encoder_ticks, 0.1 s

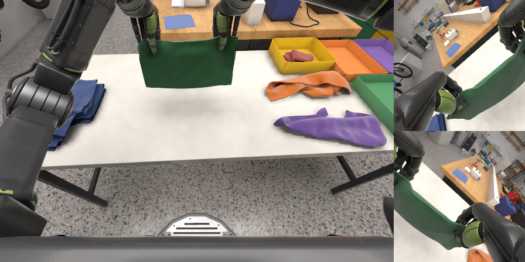R joints 113 26 -98 85 81 -71 53, 584 -66 252, 0 -1 -100, 99 16 0, 9, tips 16 37 123, 21 61 125, 4 61 125, -13 57 121, -28 59 110. L joints 77 20 -42 91 42 -107 40, 575 123 252, 0 0 -100, -100 3 0, 5, tips 15 -35 125, 21 -57 127, 4 -53 126, -13 -48 122, -27 -49 110. Torso joints 352. Base. Head 0 55. Camera 96 3 510, 57 0 -82, 0 -100 0
3332,2340,934,3016,2971,1245,2653,9,16,37,123,21,61,125,4,61,125,-13,57,121,-28,59,110,2926,2281,1565,3079,2528,828,2508,5,15,-35,125,21,-57,127,4,-53,126,-13,-48,122,-27,-49,110,352,0,0,2048,2047,2675

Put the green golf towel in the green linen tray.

3332,2340,934,3017,2971,1245,2654,0,16,45,120,20,55,123,4,58,124,-13,57,121,-27,59,110,2927,2281,1565,3080,2528,828,2508,0,17,-53,119,20,-46,122,5,-47,123,-13,-47,122,-27,-49,110,352,-2,-25,2048,2047,2675
